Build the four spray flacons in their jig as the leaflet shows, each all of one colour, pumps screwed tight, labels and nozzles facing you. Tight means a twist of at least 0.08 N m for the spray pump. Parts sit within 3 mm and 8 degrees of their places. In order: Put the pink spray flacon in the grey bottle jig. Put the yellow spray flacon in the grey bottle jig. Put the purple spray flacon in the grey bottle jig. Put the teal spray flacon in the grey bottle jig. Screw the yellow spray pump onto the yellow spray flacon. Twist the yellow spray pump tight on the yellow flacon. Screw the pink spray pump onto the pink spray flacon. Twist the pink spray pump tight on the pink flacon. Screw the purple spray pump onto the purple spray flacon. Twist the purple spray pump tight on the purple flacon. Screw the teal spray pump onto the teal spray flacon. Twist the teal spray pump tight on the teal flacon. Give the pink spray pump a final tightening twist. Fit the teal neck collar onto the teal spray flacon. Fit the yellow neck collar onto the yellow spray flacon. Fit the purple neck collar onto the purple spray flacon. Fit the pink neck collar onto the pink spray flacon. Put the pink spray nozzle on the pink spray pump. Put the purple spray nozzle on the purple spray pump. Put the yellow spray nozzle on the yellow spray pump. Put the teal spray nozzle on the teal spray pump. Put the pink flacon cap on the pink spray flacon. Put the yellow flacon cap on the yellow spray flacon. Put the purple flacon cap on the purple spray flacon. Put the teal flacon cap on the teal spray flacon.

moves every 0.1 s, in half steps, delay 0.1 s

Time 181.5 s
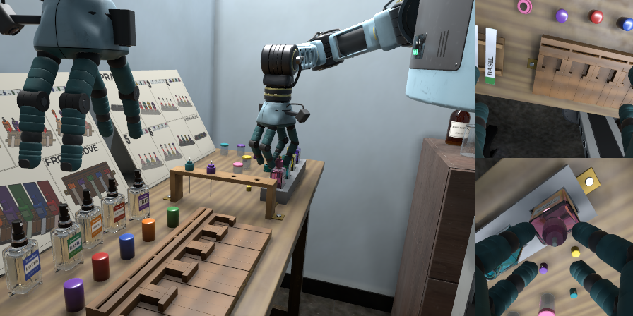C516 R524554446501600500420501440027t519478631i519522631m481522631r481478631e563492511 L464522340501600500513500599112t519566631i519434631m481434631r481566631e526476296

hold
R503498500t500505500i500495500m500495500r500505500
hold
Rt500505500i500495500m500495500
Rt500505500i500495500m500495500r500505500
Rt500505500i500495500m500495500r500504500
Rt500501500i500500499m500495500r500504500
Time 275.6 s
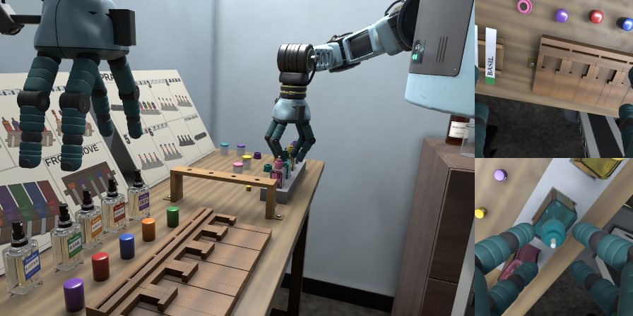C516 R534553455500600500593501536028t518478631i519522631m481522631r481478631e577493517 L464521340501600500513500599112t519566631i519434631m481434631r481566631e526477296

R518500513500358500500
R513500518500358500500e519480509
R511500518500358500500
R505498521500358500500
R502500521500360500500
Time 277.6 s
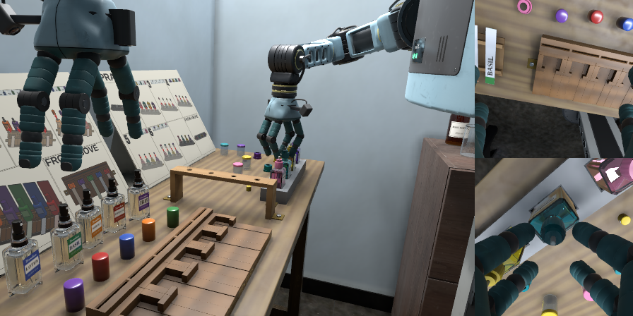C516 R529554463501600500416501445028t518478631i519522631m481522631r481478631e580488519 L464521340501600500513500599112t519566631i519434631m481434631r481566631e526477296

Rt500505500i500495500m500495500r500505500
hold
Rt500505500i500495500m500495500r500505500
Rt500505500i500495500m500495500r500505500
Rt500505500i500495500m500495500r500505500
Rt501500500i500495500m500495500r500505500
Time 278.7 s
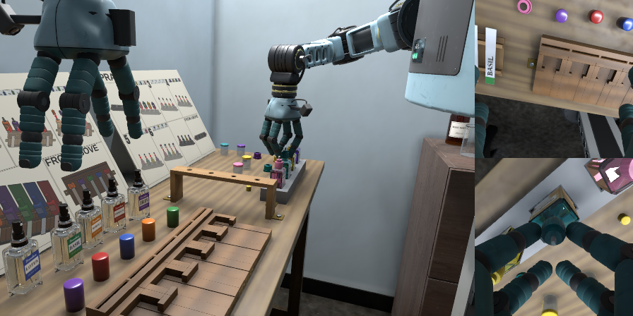C516 R529554463501600500416501446018t518483631i519517631m481508631r481492631e580488519 L464522340501600500513500599112t519566631i519434631m481434631r481566631e526477296

Rt500506498i500491497m500494497r500507497
Rt500511496i500484494m500487493r500514493
Rt500514494i500479491m500482489r500519489
hold
R504498501500508500500r500517490
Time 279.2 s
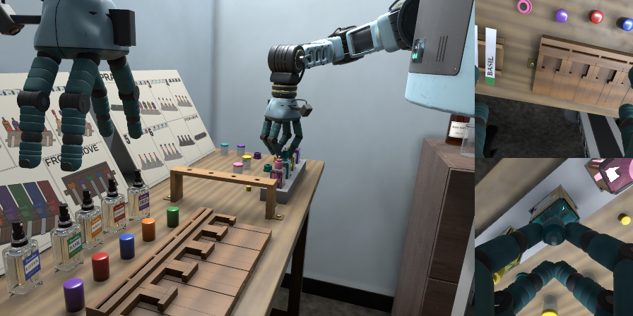C516 R529554463501600500416501446013t518486630i519515631m481506630r481495631e580488519 L464522340501600500513500599112t519566631i519434631m481434631r481566631e526477296

R506498503500524500500
R509498502500548500500
R513498504500572500500
R516500504500590500500
R517500502500598500500
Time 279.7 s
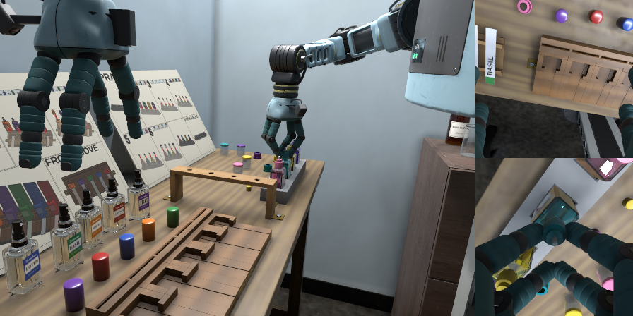C516 R531554464501600500404501471012t518486630i519515631m481505630r481495630e581488519 L464522340501600500513500599112t519566631i519434631m481434631r481566631e526477296

R517500499500602500500
R517500499500604500500
R517500497500604500500
R517500494501604501500
R515500489501604501500
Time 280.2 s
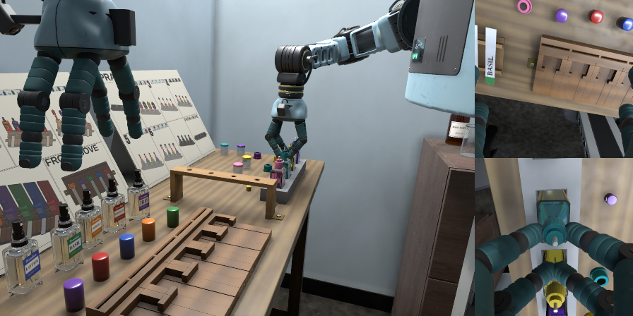C516 R534554463501600500409501542012t518486630i519515631m481505630r481495630e584488520 L464521340501600500513500599112t519566631i519434631m481434631r481566631e526477296

R514500488500604500500e497498500
R512500487500604500500
R509498487500604500500
R508498486500604500500
R506498484500604500500
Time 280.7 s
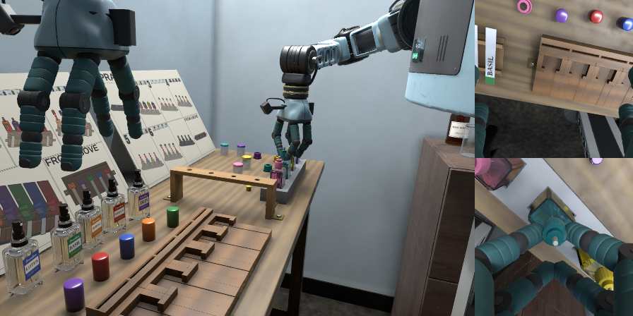C516 R536554461500600500462501592012t518486630i519515631m481505630r481495630e583488520 L464522340501600500513500599112t519566631i519434631m481434631r481566631e526477296

R505498483500604500500
R501498482500604500500
R498500482500604500500
R494500483501604501500
R494500486501604501500
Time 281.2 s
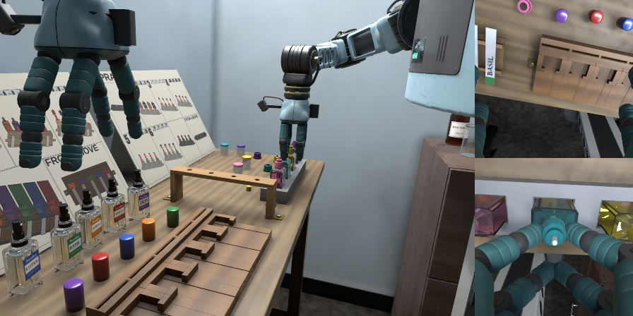C516 R536554458500600499534501594012t518486630i519515631m481505630r481495630e581490519 L464521340501600500513500599112t519566631i519434631m481434631r481566631e526477296

R494498486500604500500
R492498488500604500500
R490500490500604500500e484506494
R488500492500604500500
R487500493501604501500
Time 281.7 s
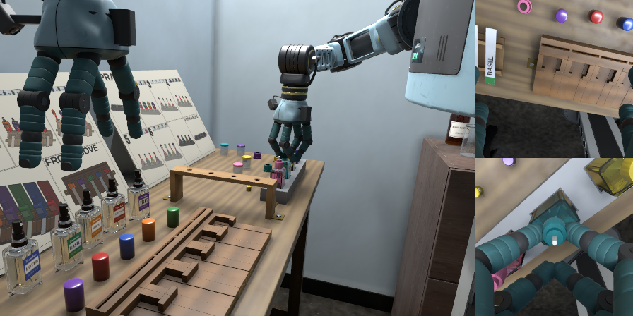C516 R534554455500600500589500546012t518486630i519515631m481505630r481495630e578493518 L464521340501600500513500599112t519566631i519434631m481434631r481566631e526477296

R486500495501604501500
R484500499501604501500
R485500502499604501500t500511496i500479491m500483491
R486500503499602501500
R486498506500604500500
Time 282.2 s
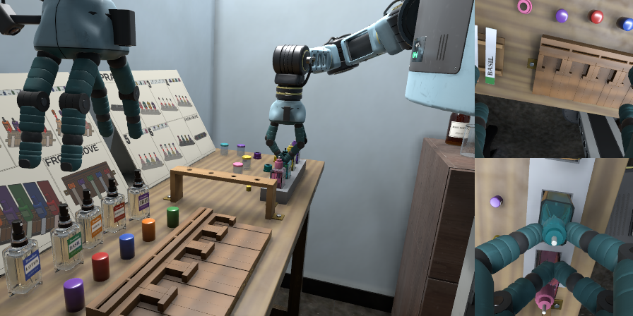C516 R531554455500600500597500474012t518486630i519515631m481505630r481495630e576495516 L464522340501600500513500599112t519566631i519434631m481434631r481566631e526476296

R486500509500604500500
R489500512500604500500
R492500512501604501500
R493500513501604501500e501498501
R495500514500604500500
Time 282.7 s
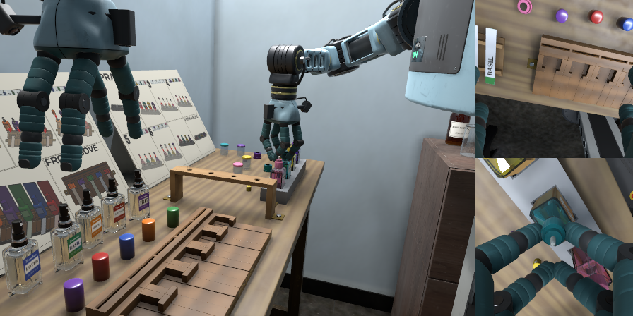C516 R528554457500600500554500416012t518486630i519514631m481505630r481495630e576496516 L464522340501600500513500599112t519566631i519434631m481434631r481566631e526476296

R498498517500602500500
R501498517500602500500
R503498514500594500500
R503498511500580500500
R503498508500556500500
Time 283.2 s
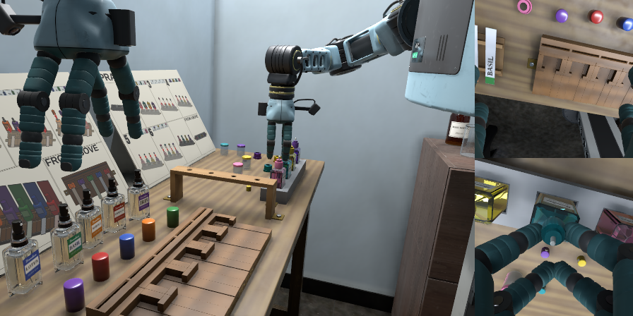C516 R527554460500600501486501401012t518486631i519514631m481505630r481495630e578495517 L464521340501600500513500599112t519566631i519434631m481434631r481566631e526477296

R503500506500532500500
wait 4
Rt500506498i500490496m500491496r500509496
Rt500499500i500499500m500499500r500499500
Rt500498500i500502500m500502500r500498500
Rt500496500i500504500m500504500r500496500
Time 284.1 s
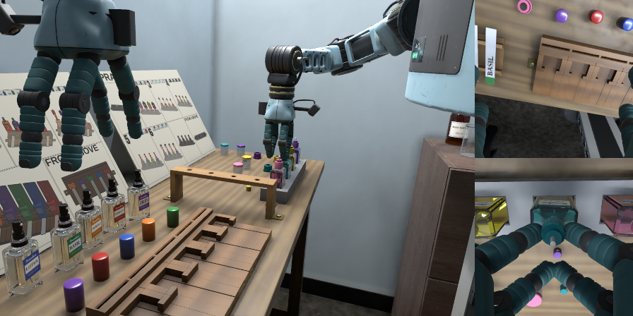C516 R528554461500600500467501406014t518485631i519515631m481506631r481494631e579495517 L464521340501600500513500599112t519566631i519434631m481434631r481566631e526477296

Rt500492500i500509500m500514500r500487500
Rt500492500i500509500r500487500
Rt500498500i500504500m500511500r500489500
Ri500499500
Ri500498500
